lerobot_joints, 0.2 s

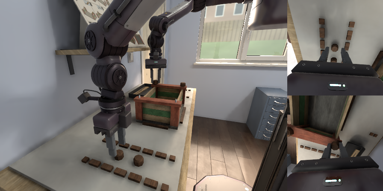R joints 91 -3 -122 64 -61 14 42, 527 18 141, 0 0 -100, 88 47 0, 26. L joints 72 59 -109 69 -55 3 107, 468 457 52, 0 1 -100, 9 -100 -1, 40. Torso joints 948. Camera 250 702 323, 43 -83 -34, -89 -45 -3
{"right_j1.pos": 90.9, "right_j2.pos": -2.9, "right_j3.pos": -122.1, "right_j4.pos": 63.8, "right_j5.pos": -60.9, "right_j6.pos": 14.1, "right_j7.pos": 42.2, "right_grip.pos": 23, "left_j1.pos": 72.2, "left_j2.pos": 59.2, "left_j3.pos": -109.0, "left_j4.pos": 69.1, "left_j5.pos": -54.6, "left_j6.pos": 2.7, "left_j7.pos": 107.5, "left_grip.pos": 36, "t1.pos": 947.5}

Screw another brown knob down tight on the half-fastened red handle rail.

{"right_j1.pos": 90.4, "right_j2.pos": -4.0, "right_j3.pos": -122.2, "right_j4.pos": 62.5, "right_j5.pos": -61.0, "right_j6.pos": 14.5, "right_j7.pos": 42.0, "right_grip.pos": 0, "left_j1.pos": 72.1, "left_j2.pos": 59.1, "left_j3.pos": -109.1, "left_j4.pos": 68.7, "left_j5.pos": -54.5, "left_j6.pos": 2.9, "left_j7.pos": 107.3, "left_grip.pos": 36, "t1.pos": 947.3}
